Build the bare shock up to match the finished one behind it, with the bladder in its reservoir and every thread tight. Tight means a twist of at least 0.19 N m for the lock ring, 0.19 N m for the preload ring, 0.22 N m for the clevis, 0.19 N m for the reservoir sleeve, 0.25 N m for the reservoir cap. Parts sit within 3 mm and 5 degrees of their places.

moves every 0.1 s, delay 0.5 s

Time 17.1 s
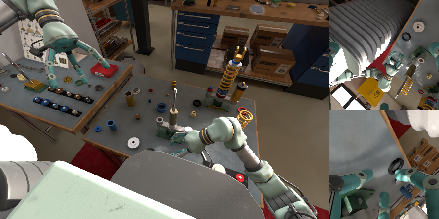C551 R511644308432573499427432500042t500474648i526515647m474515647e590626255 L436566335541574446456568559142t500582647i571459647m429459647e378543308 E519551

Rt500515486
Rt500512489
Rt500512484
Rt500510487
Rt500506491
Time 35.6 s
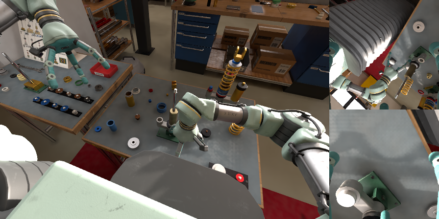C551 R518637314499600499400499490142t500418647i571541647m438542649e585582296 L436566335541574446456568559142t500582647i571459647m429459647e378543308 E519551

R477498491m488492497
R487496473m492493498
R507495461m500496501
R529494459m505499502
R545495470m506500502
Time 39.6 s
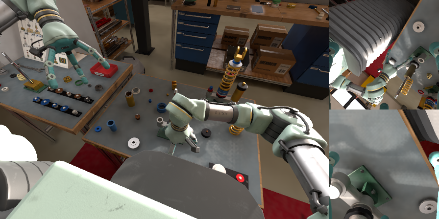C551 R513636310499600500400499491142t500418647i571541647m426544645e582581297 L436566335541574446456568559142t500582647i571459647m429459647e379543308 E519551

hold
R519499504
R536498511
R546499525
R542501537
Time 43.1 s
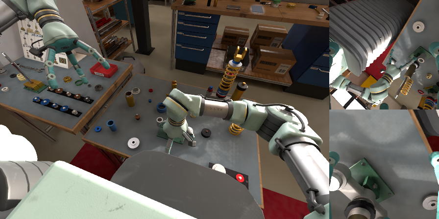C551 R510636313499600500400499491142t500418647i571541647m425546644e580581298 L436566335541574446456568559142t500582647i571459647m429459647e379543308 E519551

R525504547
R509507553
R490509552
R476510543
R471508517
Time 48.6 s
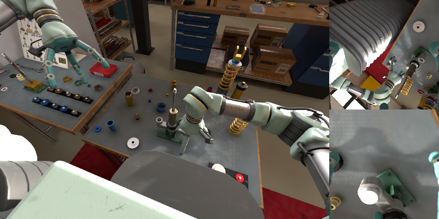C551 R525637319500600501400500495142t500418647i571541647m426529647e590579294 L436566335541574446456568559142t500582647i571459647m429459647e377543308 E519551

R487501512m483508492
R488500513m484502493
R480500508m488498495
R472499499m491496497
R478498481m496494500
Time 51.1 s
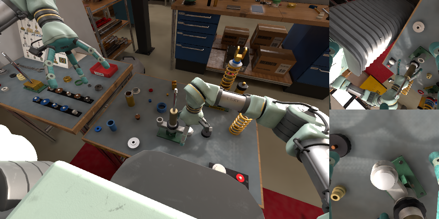C551 R527638331500600499400499491142t500418647i571541647m429541646e588577296 L436566335541574446456568559142t500582647i571459647m429459647e378543308 E519551

R498500493
R497500492
R497500491
R497499491
R497500491
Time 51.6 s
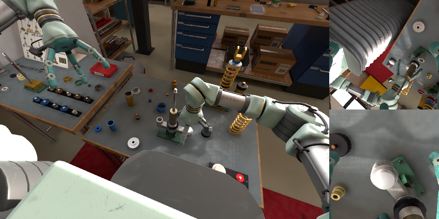C551 R526638332499600500400499491142t500418647i571541647m429541646e587577296 L436566335541574446456568559142t500582647i571459647m429459647e378543308 E519551

R497500492
R497500492
R498500491
R499500490m503501501
R501500490
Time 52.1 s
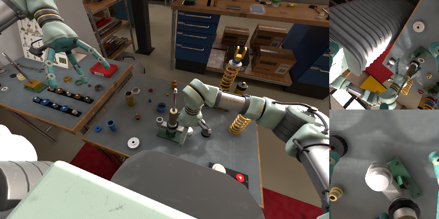C551 R525638329499600500400499491142t500418647i571541647m429541646e588577296 L436566335541574446456568559142t500582647i571459647m429459647e378543308 E519551

R502499489m507502503
R503499489m508501503
R503499489m510501503
R503499490
R503500490m510504503
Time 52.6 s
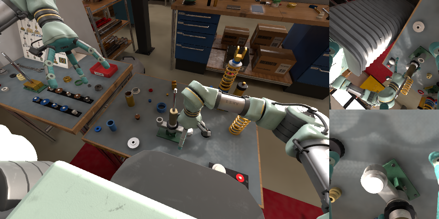C551 R524638326500600500400500492142t500418647i571541647m424539645e588578295 L436566335541574446456568559142t500582647i571459647m429459647e378543308 E519551

R503500489m509506502
R502500489m508507502
R500501489m507509501
R499501490m506510500
R498501489m505512499
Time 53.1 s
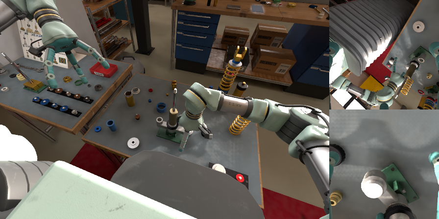C551 R526637324500600500400500493142t500418647i571541647m426535647e590578294 L436566335541574446456568559142t500582647i571459647m429459647e378543308 E519551

R497501489
R496502489500497500500m504514498
R495501489m504514498
R494501488m504515498
R492501488m506518498
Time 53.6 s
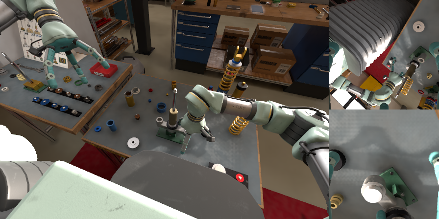C551 R527637321499600500400499494142t500418647i571541647m430533648e592578293 L436566335541574446456568559142t500582647i571459647m429459647e378543308 E519551

R491501488m506519498
R490501489m506521497
R489501490m506522497
R487501490m505523496
R486501490m505525496
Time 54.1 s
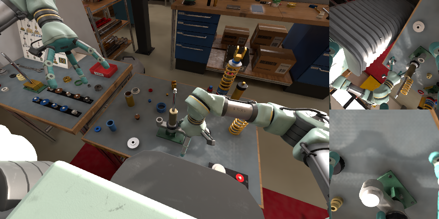C551 R527637319500600501400500495142t500418647i571541647m428534647e592579293 L436566335541574446456568559142t500582647i571459647m429459647e377543308 E519551

R485501490m505526495
R486501494m499526493
R490500499m492516492
R492499500m491510494
R493499500m490505495
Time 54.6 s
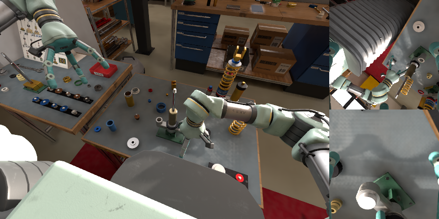C551 R525638316500600501400500497142t500418647i571541647m429533648e591579293 L436566335541574446455568559142t500582647i571459647m429459647e377543308 E519551

R494500499m493496499
R493500500m495493501
R492500501m495492501
R492501502m495492501
R493501503m496493501
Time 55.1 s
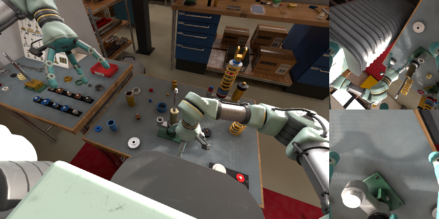C551 R521638314500600500400500492142t500418647i571541647m436561643e589580295 L436566335541574446456568559142t500582647i571459647m429459647e378543308 E519551

R494501504m496493501
R495501504m496493500
R496501505m495493500
R497502506m494494499
R498502507m492494499
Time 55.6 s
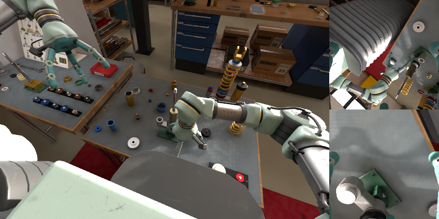C551 R518637315499600500400499490142t500418647i571541647m432552645e585580296 L436566335541574446456568559142t500582647i571459647m429459647e378543308 E519551

R498502508m491494498
R499501509m489494498
R500501508m488494497
Rm487494497
R502501505m484494496
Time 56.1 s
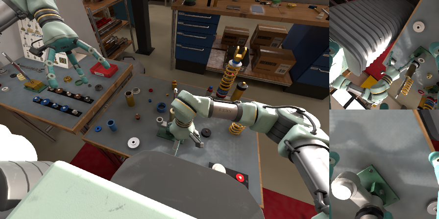C551 R515638317499600500401499490142t500418647i571541647m435546647e583580297 L436566335541574446456568559142t500582647i571459647m429459647e378543309 E519551

Rm482494495
Rm481494494
Rm480494493
Rm478494493
R498501496m479494493
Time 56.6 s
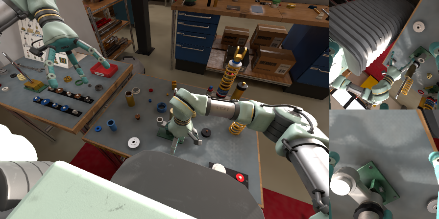C551 R514638319499600500401499489142t500418647i571541647m437544649e582580298 L436566336541574446456568559142t500582647i571459647m429459647e379543309 E519551

R491499483m483491494
R495496469m489489497
R508491460m497490500
R529490463m503494503e530499488
R547490475m508496504e545497481
R554495494m512503505e548493479
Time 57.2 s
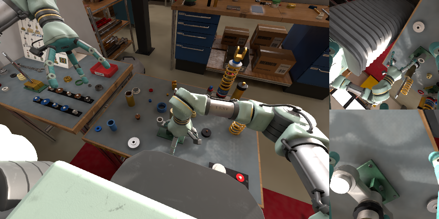C551 R514638319499600500401499489142t500418647i571541647m420545642e581580298 L436566335541574446456568559142t500582647i571459647m429459647e379543309 E519551

R552500514m512506504e543492480
R541506532
R527511545m505504502
R515512542m502502501
R506509529
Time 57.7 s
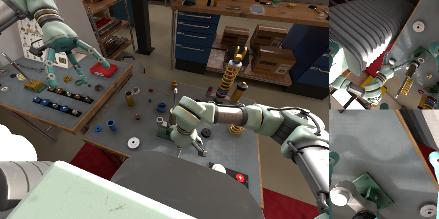C551 R521634307499600501400499491142t500418647i571541647m418533643e592580293 L436566335541574446456568559142t500582647i571459647m429459647e378543308 E519551

Rm501500500
R501502503
hold
hold
hold
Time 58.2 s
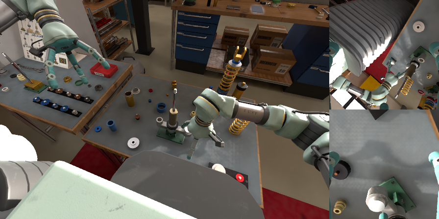C551 R533637319499600500400499491142t500418647i571541647m428541647e597578290 L436566335541574446456568559142t500582647i571459647m429459647e378543308 E519551

R499501499
R496501499
R494501499
R493501498
R493501498
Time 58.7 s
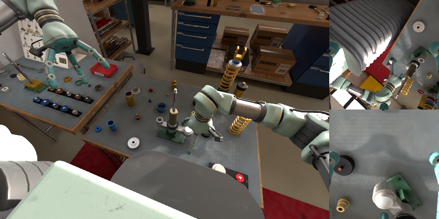C551 R534638322499600500400499491142t500418647i571541647m429541647e597578291 L436566335541574446456568559142t500582647i571459647m429459647e378543308 E519551

R492500498
R492500498
R492500498
R493500497
R493500497
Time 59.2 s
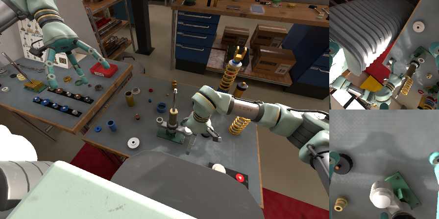C551 R532638321499600500400500491142t500418647i571541647m429541647e595579291 L436566335541574446456568559142t500582647i571459647m429459647e378543308 E519551

R493500496
R493501494
R493502493m500505499
R493502491m500506499
R494502491m500507499
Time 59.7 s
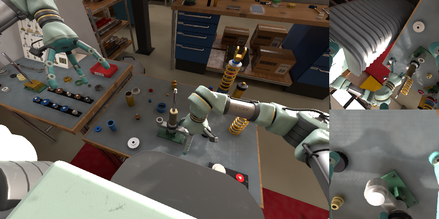C551 R529638321500600500400500492142t500418647i571541647m429538647e593579293 L436566335541574446456568559142t500582647i571459647m429459647e378543308 E519551

R494502490m501509499
R494501490m503511500
R493500489m505512500
R492500489m507513500
R490500488m509515500
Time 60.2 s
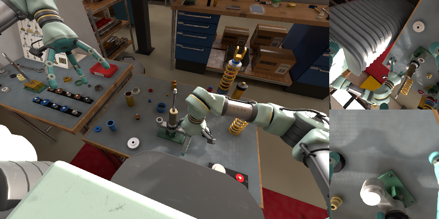C551 R527638320500600501400500493142t500418647i571541647m425533646e592580293 L436566335541574446456568559142t500582647i571459647m429459647e378543308 E519551

R489500489m509517500
R488501490m508519499
R487500490m509521499
R486500489m510524499
R485500488m511526498
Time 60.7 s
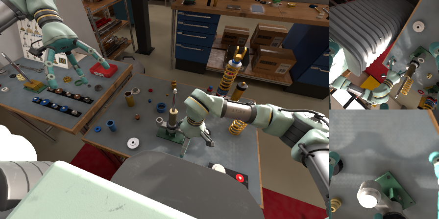C552 R526638317500600501400500495142t500418647i571541647m423531646e591580293 L436566335541574446456568559142t500582647i571459647m429459647e377543307 E519551

R484500489m511528498
R483500490m512531497
R483501492m511535497
R482500493m512539496
R484500494m513544496
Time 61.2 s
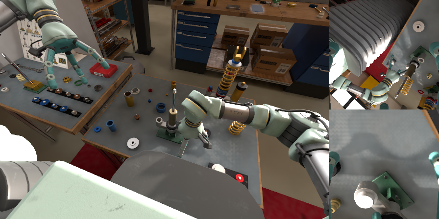C552 R524638316500600501400500499142t500418647i571541647m423526646e589580293 L436566335541574446455568559142t500582647i571459647m429459647e377543307 E519551

R486501494m513549494
R500501498500499500500m512550493
R501501498500499500500m510551492
Rm509551491
Rm507546490
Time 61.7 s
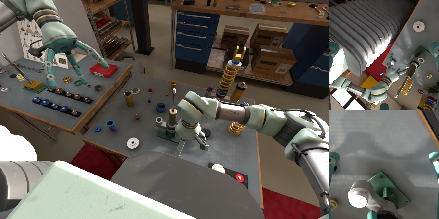C551 R521638315501600501400501500142t500418647i571541647m423517646e587581294 L436566335541574446455568559142t500582647i571459647m429459647e377543307 E519551

Rm505542490
Rm504541490
R501501499499489501500m503540489
R520501503498481502500m502539489
R531501508498477503500m502539488
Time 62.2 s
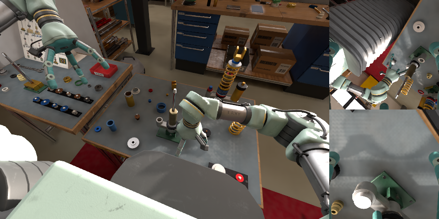C551 R523638316502600502400502506142t500418647i571541647m426529647e588581294 L436566335541574446456568559142t500582647i571459647m429459647e377543308 E519551

R528502514498480503500m501535488
R516501514m501527489
hold
R500499505m497515492
Rm495511493
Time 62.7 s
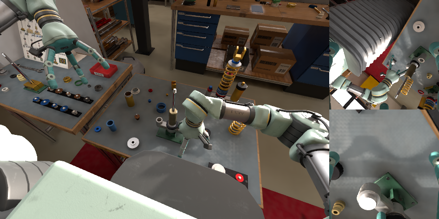C551 R527638317501600501400501500142t500418647i571541647m428540647e590581293 L436566335541574446456568559142t500582647i571459647m429459647e377543308 E519551

Rm494508494
Rm493507494
Rm492505495
R497499499m492504495
R495499499m492503496
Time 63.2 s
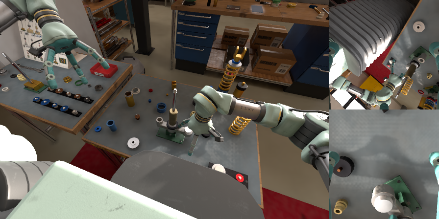C551 R534639321500600499401500488142t500418647i571541647m435558644e596578291 L436566335541574446456568559142t500582647i571459647m429459647e377543308 E519551

R493499499501498501500m491502496
R491500499m491502497
R490500500m491502497
R489500500m491503496
R489501499m491504495
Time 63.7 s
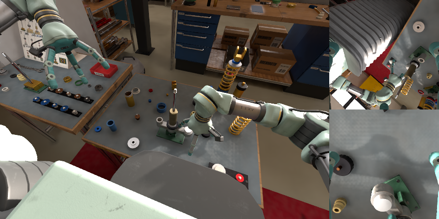C551 R533638321499600499401499487142t500418647i571541647m435555644e597578291 L436566335541574446456568559142t500582647i571459647m429459647e378543308 E519551

R489501499m490505494
R489501499
R489501499m488509493
R489501498m488512493
R489501497m487514492
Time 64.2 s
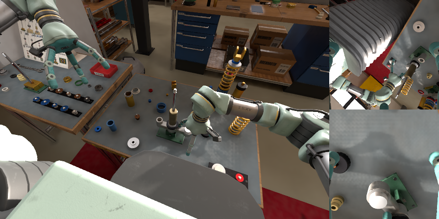C551 R531638321499600500401499486142t500418647i571541647m434544648e595578292 L436566335541574446456568559142t500582647i571459647m429459647e378543308 E519551

R489501495m487517492
R490501494m486518491
R491501493m485520490
R491501492m486521489
R491501491m487523489
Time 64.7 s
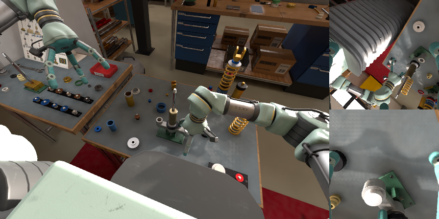C551 R528638321499600500401499487142t500418647i571541647m432534648e592579293 L436566335541574446456568559142t500582647i571459647m429459647e377543308 E519551

R490500491m488525489
R489500491m489527489
R488500490m491528489
R487499490m493529488
R486499490m495531488
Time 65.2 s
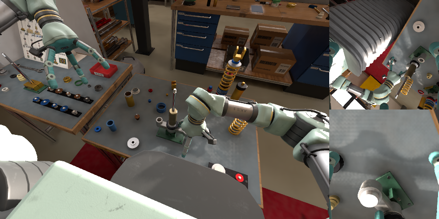C551 R527638318499600500401499489142t500418647i571541647m426530647e592579293 L436566335541574446455568559142t500582647i571459647m429459647e377543308 E519551

R485499490m496532488
R484498491m498534489
R482498491m500536489
R481498492m501539490
R481498493m503542490
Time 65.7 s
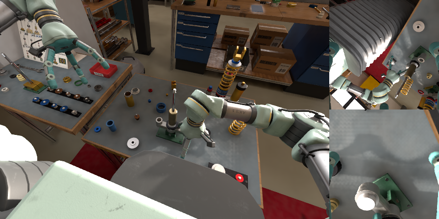C552 R525638316500600499400500492142t500418647i571541647m421529645e591580293 L436566335540574446455568559142t500582647i571459647m429459647e377543307 E519551

R481498494m505546490
R481498495m506550489
R499500498500500500500
Rm505552488
R501501498m504552487
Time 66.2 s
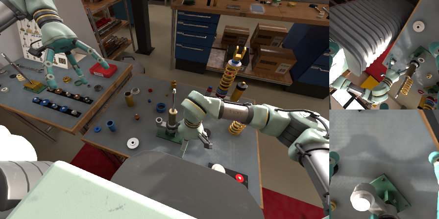C552 R523638315500600499400500494142t500418647i571541647m418521644e588580293 L436566335540574446455568559142t500582647i571459647m429459647e376543307 E519551

hold
hold
Rm503539488
R493500497t500503500i497498500m509526495
R498496498t500512500i490494500m517506501
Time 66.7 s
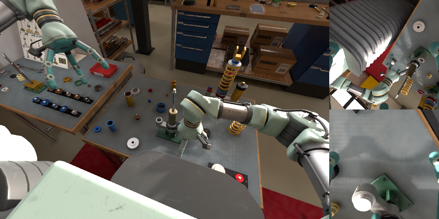C551 R524638316501600499400501502142t500418647i571541647m421531645e589581294 L436566335541574446456567559142t500582647i571459647m429459647e377543308 E519551

R505492498m517501502
R518486497500493501500t500509499i492495499m517500501
R534482501500498502500t500506499i492495499m511495500
R550479503501505505500t500505500i491495500m510493500
R561477505501513509500t500505500i490494500m511493500
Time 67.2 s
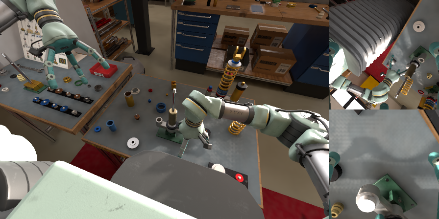C551 R525638316501600499400501502141t500423647i566539647m425534645e590581293 L436566335540574446455568559142t500582647i571459647m429459647e377543308 E519551

R568475507502518512500t500506500i490494500m511493500
R572474508502521513500t500507500i490494500m511494500
R572474510503522513500t500508500i490494500m511494500
R571476512504522513500t500509500i490494500m511494500
R571479515505522513500t500509500i490494500m510494500
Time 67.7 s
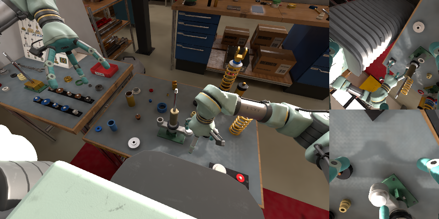C551 R538631317497600500400497501107t500435647i552530647m449530646e603576287 L436566335541574446456568559142t500582647i571459647m429459647e378543308 E519551

R571482518506522513500t500509500i490494500m510494500
R571483520507522512500t500511500i489494500m510494500
R571484522507522512500t500512500i490494500m504498500
R571487526508521511500t500512500i495497500m504498500
R570491530509521511500t500512500i496498500m503498500
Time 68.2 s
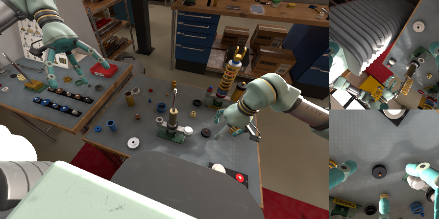C551 R564621322480598507407479529074t500448647i537521647m465520646e624575267 L436566335541574446456568559142t500582647i571459647m429459647e378543308 E519551

R568498534509521510500t500502499i496498499m503498499
R566505537510522509500t500508497i487493495m513492495
R560514540510522508500t500503500i499499500m501500500
R553523542511522508500t500509499i492495497m507496498
R543535541511521507500t500498501i506503502m495503502
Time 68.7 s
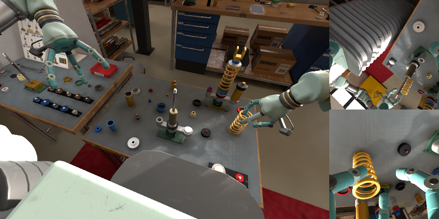C551 R588616330470593521421463549049t500464647i526515647m473516646e631575254 L436566335541574446456568559142t500582647i571459647m429459647e378543308 E519551

R535546538512521507500t500500501m496502502
R523557531512521506500
R514562524511520505500i503502501
R505556515510517504500
R501544508508513503500
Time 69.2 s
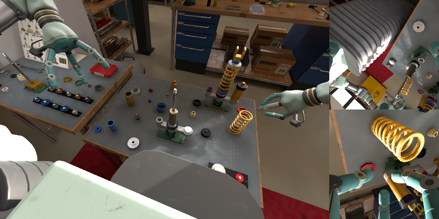C551 R613620348468584544445445564030t500473645i518510644m481511645e630581252 L436566335541574446456568559142t500582647i571459647m429459647e377543308 E519551

R499528503
hold
hold
hold
hold
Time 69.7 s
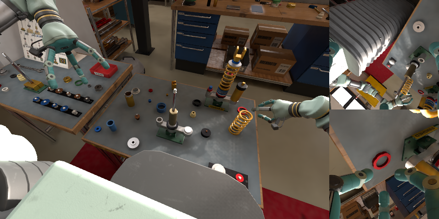C551 R620640358475575562466433566039t500472647i524514646m476514647e623596251 L436566335541574446456568559142t500582647i571459647m429459647e377543308 E519551

hold
Rt500507503i510506501m490505501
Rt500515497m490506501
Rt500523489i510506501m490506501
Rt500523487i510506500m491506500
Rt500521484i510506499m491505499
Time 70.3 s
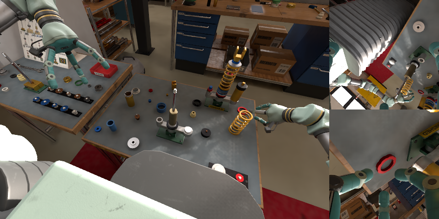C551 R620644358477573564468432566039t500472647i524514646m476514647e622599251 L436566335541574446456568559142t500582647i571459647m429459647e378543308 E519551

Rt500517486i509505499m491505499
Rt500515486
Rt500512489
Rt500512485
Rt500512486
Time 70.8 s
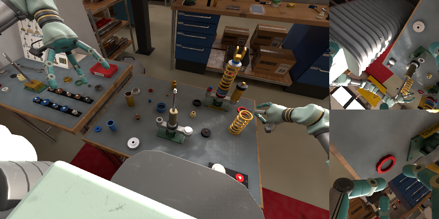C551 R620644358477573564468432566042t500498637i537521648m464521648e622599251 L436566335541574446456568559142t500582647i571459647m429459647e378543308 E519551

Rt500508489
Rt500504493
Rt500501496
Rt500500496
R500501499t500500496
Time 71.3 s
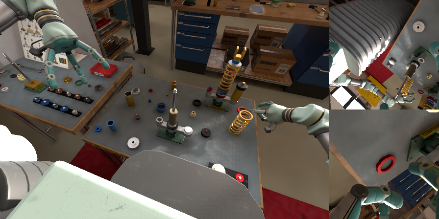C551 R620644358477573564468432566066t500521614i544525647m457525647e622599251 L436566335541574446456568559142t500582647i571459647m429459647e378543308 E519551

R498505503500501500500t500500496
R496510509500502501500t500500496
R493521518499503502500t500500498
R491529524499504503500
R491535523498504503500
R493536518499504503500t500501501
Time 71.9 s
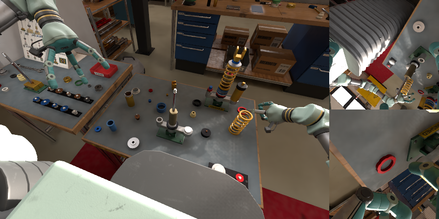C551 R620644358477573564468432566070t500527601i544525647m457525647e622599251 L436566335541574446456568559142t500582647i571459647m429459647e378543308 E519551

R495530510t500501502
R497524504t500501502
R498515500t500500502
hold
hold
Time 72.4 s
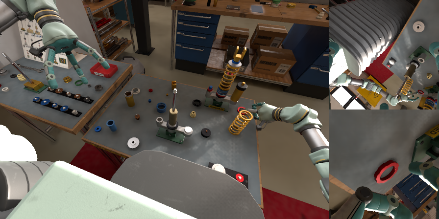C551 R617654366477573564473432568070t500528600i544525647m457525647e614602260 L436566335541574446456568559142t500582647i571459647m429459647e378543308 E519551

hold
R500501499
hold
Ri490494500m509495500
Ri489494500m511494500
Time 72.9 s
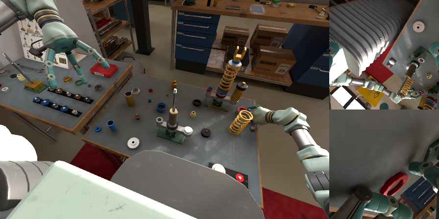C551 R616660368477573564475432569070t500528602i544525647m457525647e611604263 L436566335541574446456568559142t500582647i571459647m429459647e378543308 E519551

Rt500500499
Rt500501500i491494499m508495499
Ri490493499m509494499
Rt500500501i489492499m511492498
R501502498499500500500i489492498m512492497
